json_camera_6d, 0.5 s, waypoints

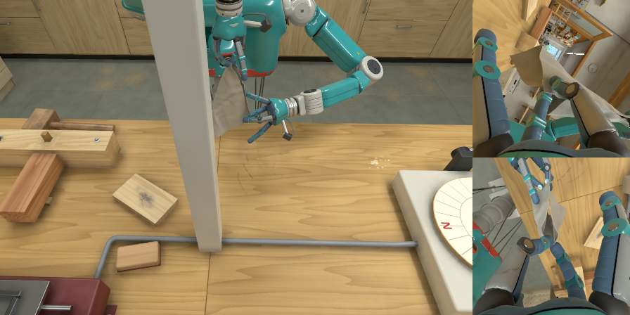R -16 -247 774, 0 65 76, -88 36 -30, 0, tips 0 -5 123, 75 0 122, 0 7 123, -84 0 118. L 32 -119 924, -96 26 -11, 24 54 -81, 0, tips 0 6 126, 81 0 119, 0 -5 128, -85 0 118. Camera 1642, 0 -65 -76
{"right": {"position": [-0.016, -0.247, 0.774], "rotation": [0.467, 0.669, -0.578, -0.884, 0.356, -0.303], "gripper": 0.000, "thumb": [0.000, -0.005, 0.123], "index": [0.075, 0.000, 0.122], "middle": [0.000, 0.007, 0.123], "ring": [-0.084, 0.000, 0.118]}, "left": {"position": [0.032, -0.119, 0.924], "rotation": [0.148, 0.805, 0.575, 0.238, 0.536, -0.810], "gripper": 0.000, "thumb": [0.000, 0.006, 0.126], "index": [0.081, 0.000, 0.119], "middle": [0.000, -0.005, 0.128], "ring": [-0.085, 0.000, 0.118]}}

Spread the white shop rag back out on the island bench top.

{"right": {"position": [-0.032, -0.238, 0.765], "rotation": [0.610, 0.600, -0.517, -0.792, 0.464, -0.396], "gripper": 0.000, "thumb": [0.000, 0.009, 0.114], "index": [0.076, 0.000, 0.122], "middle": [0.000, -0.013, 0.110], "ring": [-0.084, 0.000, 0.118]}, "left": {"position": [0.051, -0.120, 0.902], "rotation": [0.349, 0.727, 0.592, 0.201, 0.559, -0.805], "gripper": 0.000, "thumb": [0.000, -0.015, 0.113], "index": [0.077, 0.000, 0.121], "middle": [0.000, 0.024, 0.110], "ring": [-0.085, 0.000, 0.118]}}
